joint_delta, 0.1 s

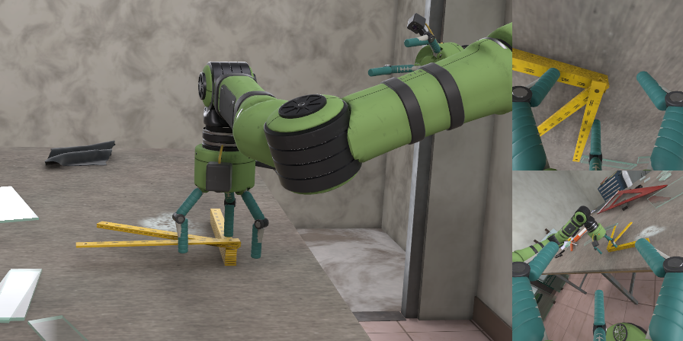R joints 14 39 1 120 -70 63 -40, 442 -113 250, 27 96 -7, 96 -28 -8, 102. L joints 54 50 -55 97 -111 97 -52, 486 279 22, 0 -1 -100, -100 0 0, 102. Torso joints 755. Camera -224 1176 381, 58 -79 -21, -80 -60 4

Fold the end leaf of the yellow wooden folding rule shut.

R501500499499500500500500 L519490482465502495358500
